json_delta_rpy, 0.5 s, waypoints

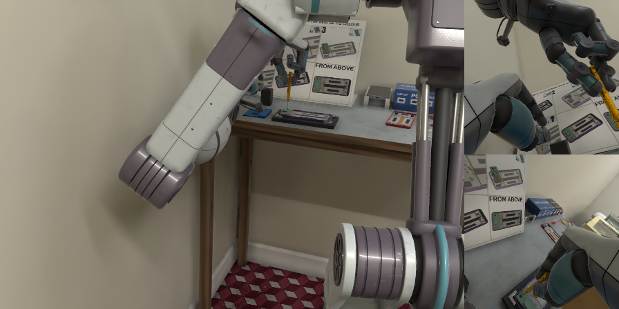R 629 249 936, 3 -6 -100, 24 -97 7, 0, tips 22 46 153, 25 69 155, 9 56 79. L 706 348 905, 88 -31 -36, -41 -10 -91, 0, tips 22 -45 154, 25 -71 155, 9 -55 93. Base. Camera -818 214 1254, 92 13 -37, 15 -99 3

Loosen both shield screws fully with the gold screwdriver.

{"right": {"position": {"x": 0.9, "y": -1.2, "z": -1.9}, "rotation": {"roll": 0.2, "pitch": -0.3, "yaw": 14.4}, "thumb": {"thumb_x": 4.3, "thumb_y": 18.2, "thumb_z": -6.2}, "index": {"index_x": 2.3, "index_y": -17.2, "index_z": -6.9}, "middle": {"middle_x": 0.0, "middle_y": -0.7, "middle_z": 0.0}}, "left": {"position": {"x": 0.7, "y": 0.2, "z": 0.0}, "thumb": {"thumb_x": -0.2, "thumb_y": -0.1, "thumb_z": 0.0}, "index": {"index_x": -0.2, "index_y": 0.0, "index_z": 0.6}, "middle": {"middle_x": 0.0, "middle_y": -0.6, "middle_z": 0.1}}, "base": {"forward": 0.0, "left": 0.1, "turn_left": 0.0}}
